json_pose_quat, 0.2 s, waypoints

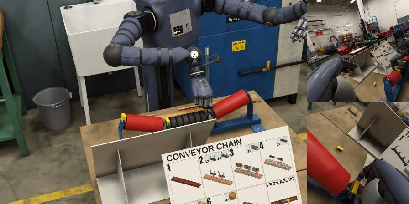R 571 -243 125, 0 0 -100, 94 -35 0, 16, tips 15 25 124, 15 67 125, 7 45 62, -10 42 56, -22 42 51. L 655 161 336, -9 -62 -78, -50 71 -50, 96, tips 15 12 123, 21 -106 124, 4 -106 125, -13 -107 122, -28 -104 102. Camera 1650 -1204 1079, -71 47 -53, 58 81 -7
{"right": {"position": [0.571, -0.243, 0.125], "rotation": [0.002, 0.822, 0.570, -0.001], "gripper": 0.016, "thumb": [0.015, 0.025, 0.124], "index": [0.015, 0.067, 0.125], "middle": [0.007, 0.045, 0.062], "ring": [-0.010, 0.042, 0.056], "little": [-0.022, 0.042, 0.051]}, "left": {"position": [0.655, 0.161, 0.336], "rotation": [0.128, 0.230, -0.915, 0.306], "gripper": 0.096, "thumb": [0.015, 0.012, 0.123], "index": [0.021, -0.106, 0.124], "middle": [0.004, -0.106, 0.125], "ring": [-0.013, -0.107, 0.122], "little": [-0.028, -0.104, 0.102]}}

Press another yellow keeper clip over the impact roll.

{"right": {"position": [0.571, -0.241, 0.125], "gripper": 0.001, "thumb": [0.016, 0.041, 0.120], "index": [0.017, 0.051, 0.121], "middle": [0.007, 0.044, 0.063]}}
